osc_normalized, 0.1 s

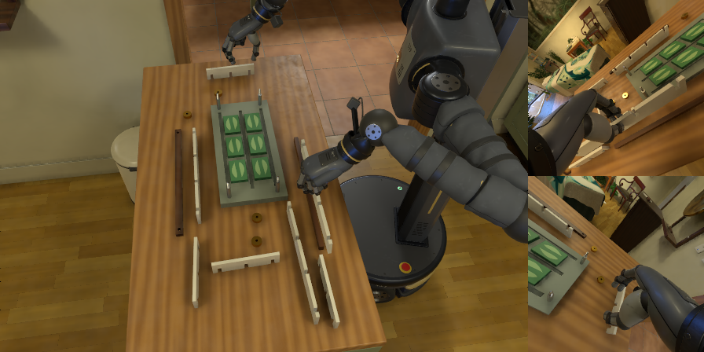R 578 -54 122, 0 0 -100, 96 28 0, 48, tips 15 15 124, 23 78 125, 6 78 126, -10 40 66, -21 39 60. L 329 410 133, 0 0 -100, -96 -27 0, 2, tips 16 -38 124, 24 -56 125, 7 -56 125, -10 -42 56, -22 -41 51. Base. Camera 365 1006 930, 9 -61 -79, -99 -14 0

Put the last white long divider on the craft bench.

[0.000, 0.000, 0.000, 0.000, 0.000, 0.000, -0.01, 0.000, 0.000, 0.000, 0.000, 0.000, 0.000, 0.000, 0.000, 0.000, 0.000, 0.000, 0.000, 0.000, 0.000, 0.000, -0.077, 0.115, -0.046, 0.000, 0.000, 0.000, 0.99, 0.000, 0.000, 0.000, 0.000, 0.000, 0.000, 0.000, 0.000, 0.000, 0.000, 0.000, 0.000, 0.000, 0.000, 0.000, 0.000, 0.000, 0.000]
